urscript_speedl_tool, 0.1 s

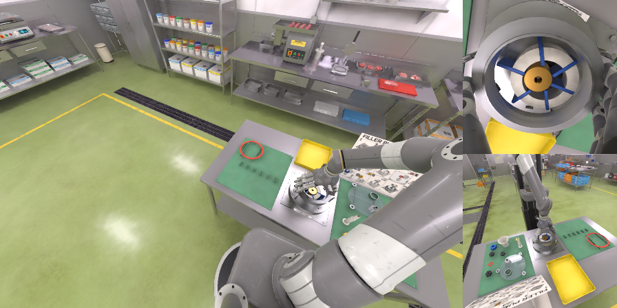R 466 805 369, 0 100 -1, -99 0 16, 152, tips 0 -103 169, 30 92 177, 0 98 173, -30 93 176. Base. Camera 911, 0 80 60, 100 0 0

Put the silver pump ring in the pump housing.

speedl(in_tool([0.000, 0.000, 0.007, 0.00, 0.00, 0.00]), a=5)
rq_move(0)
set_thumb([0.000, 0.000, 0.000])
set_index([0.000, 0.000, 0.000])
set_middle([0.000, 0.000, 0.000])
set_ring([0.000, 0.000, 0.000])
set_base([0.000, 0.000, 0.00])
